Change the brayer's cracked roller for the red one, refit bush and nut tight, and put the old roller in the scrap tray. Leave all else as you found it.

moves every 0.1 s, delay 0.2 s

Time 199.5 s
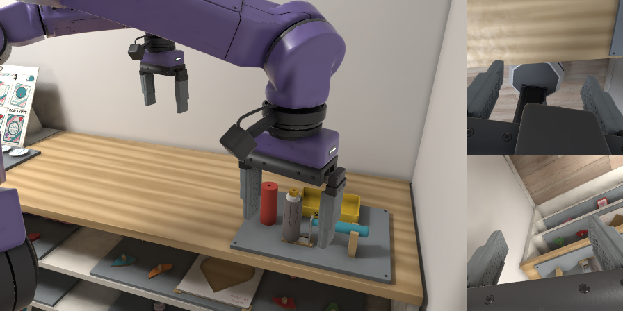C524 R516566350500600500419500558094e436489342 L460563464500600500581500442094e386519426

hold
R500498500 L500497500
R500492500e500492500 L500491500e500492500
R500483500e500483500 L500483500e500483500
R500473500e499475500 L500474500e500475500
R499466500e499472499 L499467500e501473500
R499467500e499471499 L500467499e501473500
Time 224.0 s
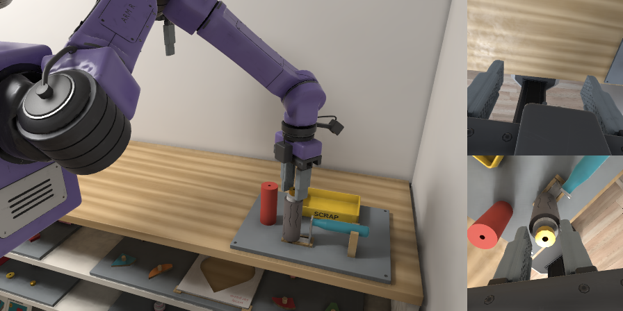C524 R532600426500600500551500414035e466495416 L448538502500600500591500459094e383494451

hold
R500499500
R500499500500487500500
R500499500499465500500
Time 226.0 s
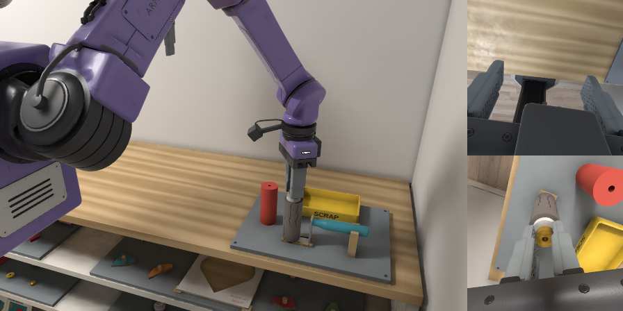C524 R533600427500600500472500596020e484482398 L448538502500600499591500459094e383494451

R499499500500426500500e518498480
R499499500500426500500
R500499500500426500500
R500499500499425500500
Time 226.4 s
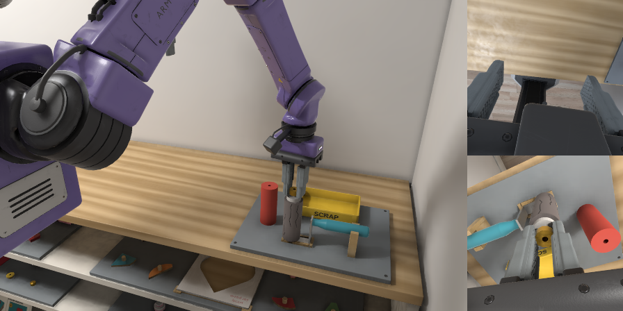C524 R532600427500600500410500543020e491481390 L448538502500600499591500459094e383494451

R500499500500425500500
R500499499500426500500
R500499499500426500500
R499499500500426500500
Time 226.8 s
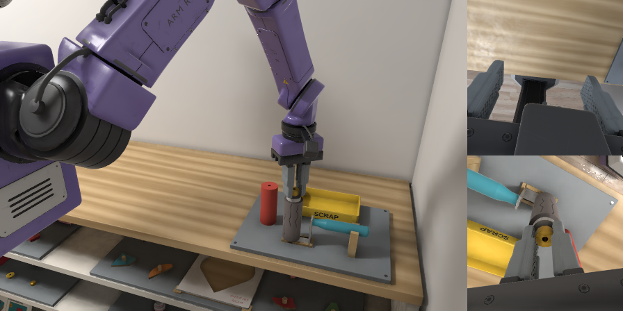C524 R532600427500600500408500462020e498482383 L448538502500600499591500459094e383494451

R499499500500426500500
R499499500500426500500
R500499500500426500500
R500499500500425500500
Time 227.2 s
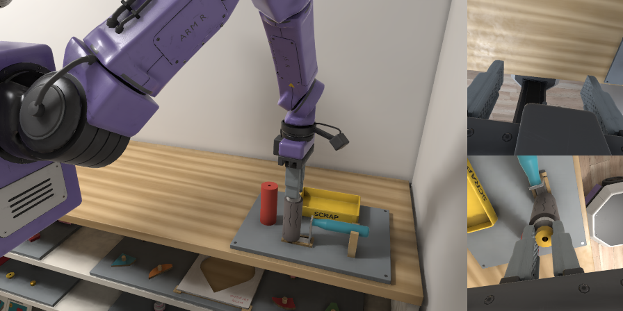C524 R531599426500600500466500406020e505485374 L448538502500600499591500459094e383494451

R500499500500425500500
R499499500500426500500
R499499500500438500500
R499499500500460500500
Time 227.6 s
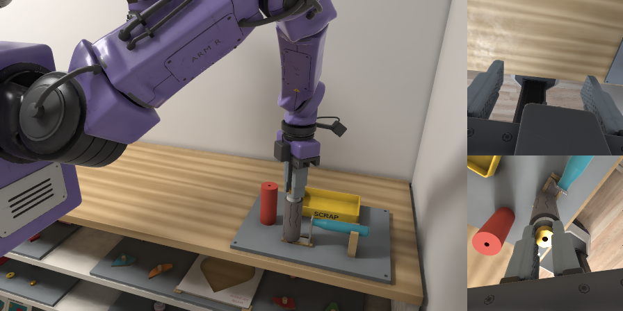C524 R532599426501600500547500412020e513491364 L448538502500600499591500459094e383494451

R500499500500481500515
hold
hold
hold
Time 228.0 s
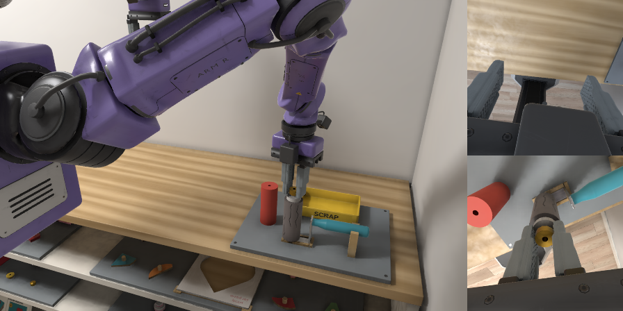C524 R532599426501600500581500441034e517497359 L448538502500600500591500459094e383494451

R499500500500513500500
R499501500500535500500
R499500500500556500500
R500500499500569500500
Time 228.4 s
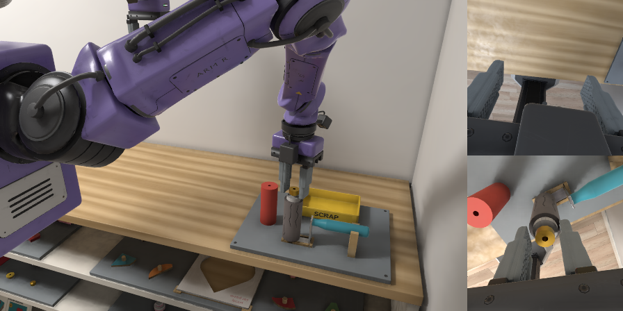C524 R532599426500600500577500437035e517496359 L448538502500600500591500459094e383494451

R500499500500573500500
R500499500500574500500
R500499500500574500500
R501499500500575500500
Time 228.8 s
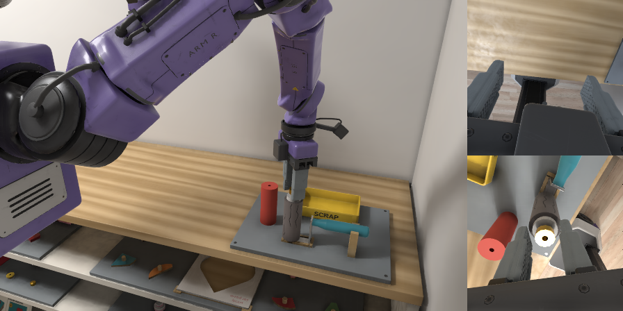C524 R531599426500600500515500401035e511490366 L448538502500600500591500459094e383494451

R500499500500575500500
R500500500500575500500
R500500500500574500500
R500500500500574500500
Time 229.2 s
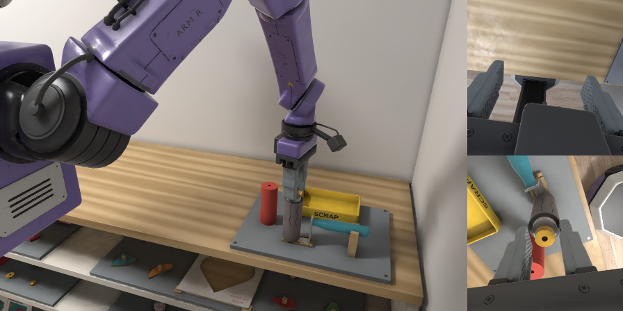C524 R531599427500600500436500423035e504484376 L448538502500600500591500459094e383494451

R501500500500574500500
R500500500500574500500
R500500500500574500500
R500499500500574500500
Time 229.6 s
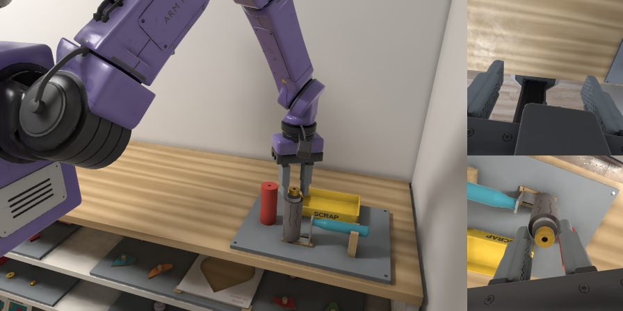C524 R532599427500600500400500506035e494481387 L448538502500600500591500459094e383494451

R500499500500574500500
R500499500500574500500
R500500500500574500500
R500500500500575500500
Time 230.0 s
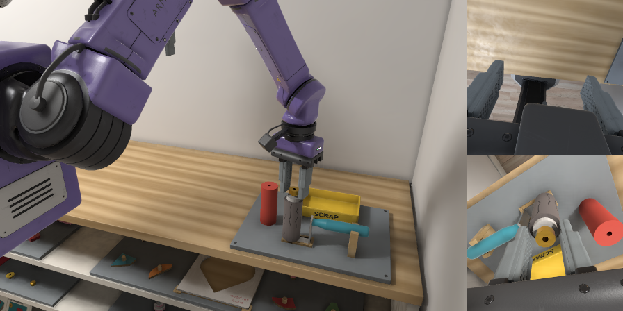C524 R533599427500600500430500571035e488481393 L448538502500600500591500459094e383494451

R499500500500575500500
R500500500500574500500
R500500500500574500500
R500500500501574500500
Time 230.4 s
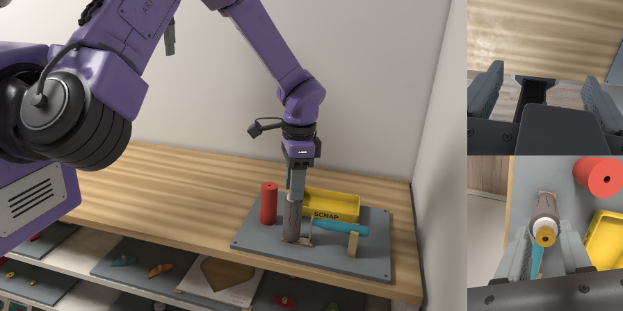C524 R533599427500600500506500600035e481483400 L448538502500600500591500459094e383494451

R500500500501574500500
R500500500500575500500
R500500500500575500500
R500500501500575500500
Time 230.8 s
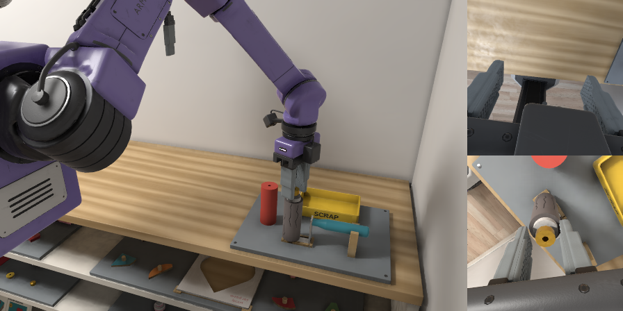C524 R533599426500600501578500563035e476486406 L448538502500600500591500459094e383494451

R500500500500574500500e484512514
R500500500500574500500
R500500500500574500500
R500500500500575500500
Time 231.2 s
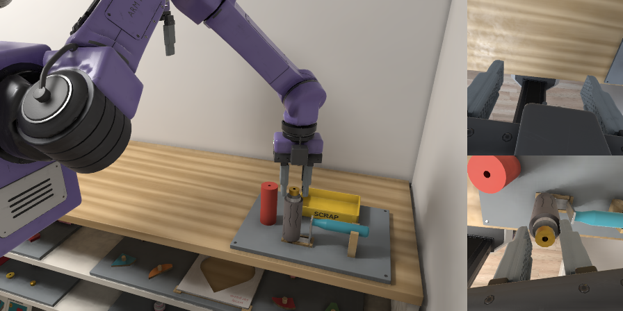C524 R533599426500600500599500484035e471489411 L448538502500600500591500459094e383494451

R499500500500562500500
R500500500500540500500
hold
hold
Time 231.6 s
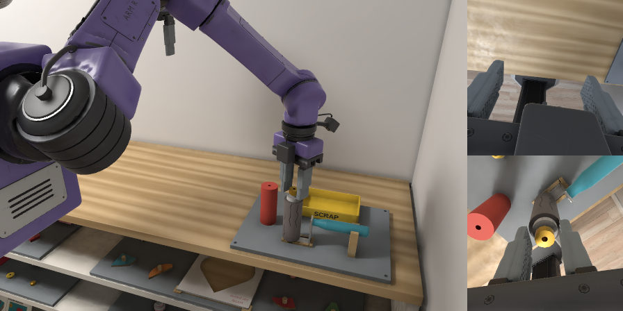C524 R532599426500600500559500420035e468492414 L448538502500600500591500459094e383494451

hold
hold
R500499499500500500465
hold
hold
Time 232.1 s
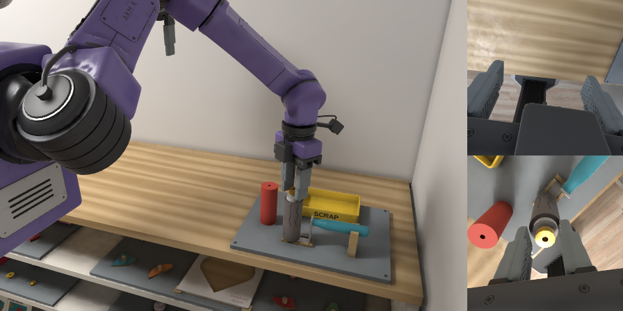C524 R532599426500600500551500414035e467493414 L448538502500600500591500459094e383494451

R500500500
R500500500500496500500e498502502
R500500500500477500500
R500499500500455500500
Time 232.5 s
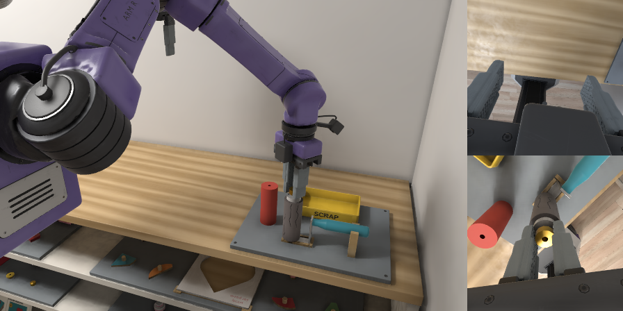C524 R532599426500600500551500414021e467493414 L448538502500600499591500459094e383494451

R500499500500437500500
R499499499500429500500e508491491
R499499499500426500500
R499499499500426500500
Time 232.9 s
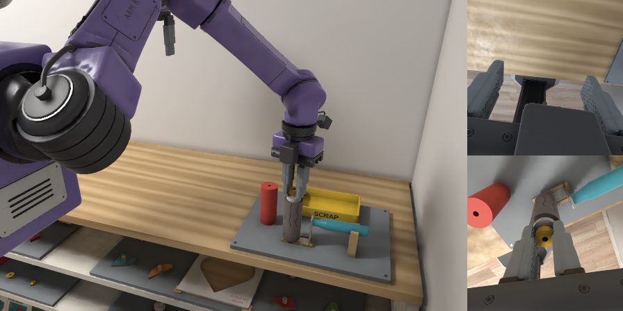C524 R532599426500600500585500448021e468492413 L448538502500600499591500459094e383494451

R499499500500426500500
R499499500500426500500
R500499500500425500500e514489486
R500499500500425500500
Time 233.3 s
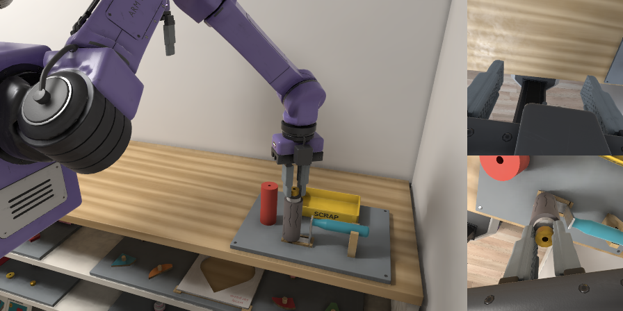C524 R533599426500600500596500528021e472488410 L448538502500600499591500459094e383494451

R500499500500425500500
R500500500500426500500
R500499500500426501500
R500499500500426501500
